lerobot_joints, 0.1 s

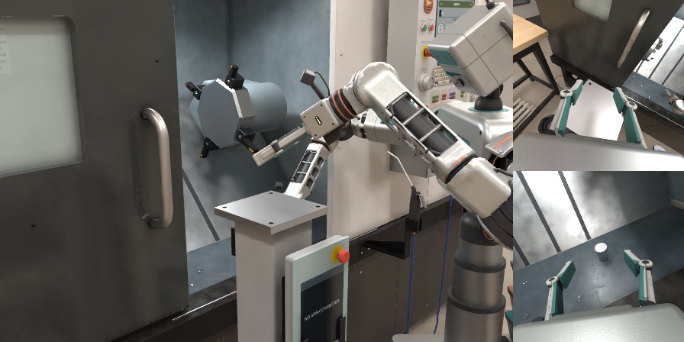R joints 95 27 -139 84 -164 98 110, 674 -472 178, 43 -75 -50, -87 -49 -1, 107. L joints 93 66 -54 107 -121 86 -7, 634 354 627, 76 -33 -56, -40 -92 0, 70. Torso joints 302. Camera 630 1482 885, 3 -97 -25, -100 -3 -2
{"right_j1.pos": 94.6, "right_j2.pos": 27.2, "right_j3.pos": -139.0, "right_j4.pos": 83.9, "right_j5.pos": -163.6, "right_j6.pos": 97.7, "right_j7.pos": 110.2, "right_grip.pos": 74, "left_j1.pos": 93.0, "left_j2.pos": 65.8, "left_j3.pos": -54.5, "left_j4.pos": 106.6, "left_j5.pos": -120.6, "left_j6.pos": 86.3, "left_j7.pos": -6.7, "left_grip.pos": 48, "t1.pos": 301.6}

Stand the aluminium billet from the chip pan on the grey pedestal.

{"right_j1.pos": 90.6, "right_j2.pos": 29.9, "right_j3.pos": -137.2, "right_j4.pos": 77.5, "right_j5.pos": -163.7, "right_j6.pos": 89.6, "right_j7.pos": 109.4, "right_grip.pos": 74, "left_j1.pos": 94.4, "left_j2.pos": 73.9, "left_j3.pos": -52.2, "left_j4.pos": 107.6, "left_j5.pos": -115.0, "left_j6.pos": 90.4, "left_j7.pos": -13.0, "left_grip.pos": 48, "t1.pos": 301.6}
